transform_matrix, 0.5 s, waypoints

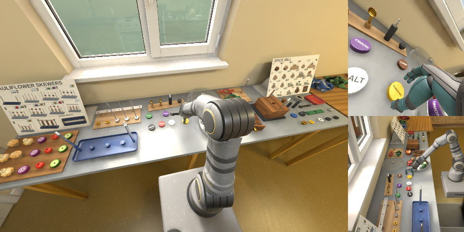R 489 -37 37, 0 0 -100, 87 -50 0, 55, tips 13 5 105, 17 73 106, 3 73 105. Base. Camera 16 143 636, 64 -13 -75, -20 -98 0
matrix: 0.496 0.869 0.000 0.489 0.869 -0.496 -0.001 -0.037 -0.001 0.000 -1.000 0.037; gripper: 0.055; thumb: 0.013 0.005 0.105; index: 0.017 0.073 0.106; middle: 0.003 0.073 0.105
base: 0.000 0.000 0.000

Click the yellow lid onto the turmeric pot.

matrix: 0.496 0.868 0.000 0.489 0.868 -0.496 -0.001 -0.038 -0.001 0.001 -1.000 0.015
